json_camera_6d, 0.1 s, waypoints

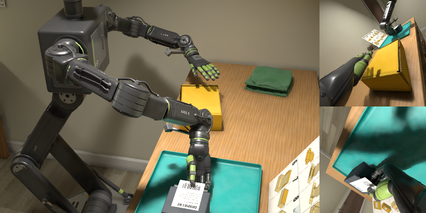R 97 231 1213, -11 50 -86, 2 86 50, 19, tips 15 32 123, 21 64 125, 4 67 125, -13 67 122, -27 69 109. L 179 -93 1775, 20 98 7, -34 0 94, 29, tips 56 -104 74, 27 -143 97, 4 -153 102, -17 -145 97, -40 -122 85. Base. Camera 1732, -2 -86 -50
{"right": {"position": [0.097, 0.231, 1.213], "rotation": [-0.993, -0.042, 0.106, 0.017, 0.864, 0.503], "gripper": 0.019, "thumb": [0.015, 0.032, 0.123], "index": [0.021, 0.064, 0.125], "middle": [0.004, 0.067, 0.125], "ring": [-0.013, 0.067, 0.122], "little": [-0.027, 0.069, 0.109]}, "left": {"position": [0.179, -0.093, 1.775], "rotation": [-0.920, 0.211, -0.330, -0.337, 0.001, 0.941], "gripper": 0.029, "thumb": [0.056, -0.104, 0.074], "index": [0.027, -0.143, 0.097], "middle": [0.004, -0.153, 0.102], "ring": [-0.017, -0.145, 0.097], "little": [-0.040, -0.122, 0.085]}, "base": [0.000, 0.000, 0.000]}

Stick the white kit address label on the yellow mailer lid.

{"right": {"position": [0.096, 0.231, 1.214], "rotation": [-0.992, -0.033, 0.118, 0.032, 0.862, 0.507], "gripper": 0.021, "thumb": [0.015, 0.028, 0.124], "index": [0.021, 0.065, 0.125], "middle": [0.004, 0.067, 0.125], "ring": [-0.013, 0.066, 0.122], "little": [-0.027, 0.068, 0.109]}, "left": {"position": [0.179, -0.093, 1.775], "rotation": [-0.920, 0.211, -0.330, -0.337, 0.001, 0.941], "gripper": 0.029, "thumb": [0.056, -0.104, 0.074], "index": [0.026, -0.143, 0.097], "middle": [0.004, -0.153, 0.103], "ring": [-0.017, -0.145, 0.097], "little": [-0.040, -0.122, 0.085]}, "base": [0.000, 0.000, 0.000]}
